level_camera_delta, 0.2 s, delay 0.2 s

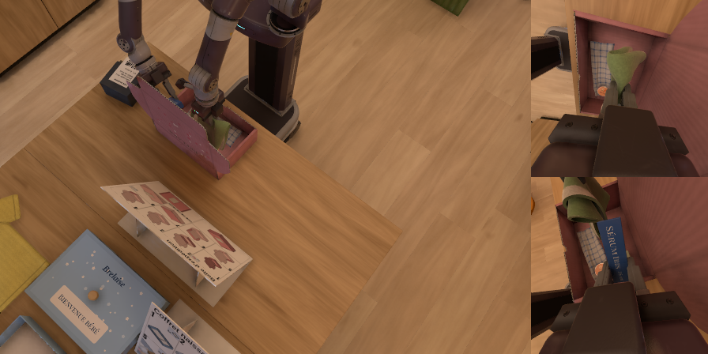R -271 1207 739, 46 72 -52, -75 0 -66, 29. L -129 1164 652, 0 100 0, -63 0 -78, 11. Base. Camera 1355, 3 93 37, 100 -4 0

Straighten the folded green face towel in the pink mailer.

R500500500500500500494 L496500498497500502495 B500500500
